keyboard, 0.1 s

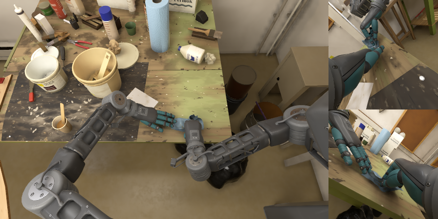R 73 772 307, -1 88 47, 1 -47 88, 0, tips 13 46 124, 17 55 127, 6 45 63, -10 43 56. L -85 810 344, 11 99 8, -99 10 12, 30, tips 56 -104 74, 27 -143 97, 4 -155 100, -18 -145 97. Base. Camera 1587, -3 89 46, 100 4 0

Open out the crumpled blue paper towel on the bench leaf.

L> f1 w1 x2 middle 0 -1 -1
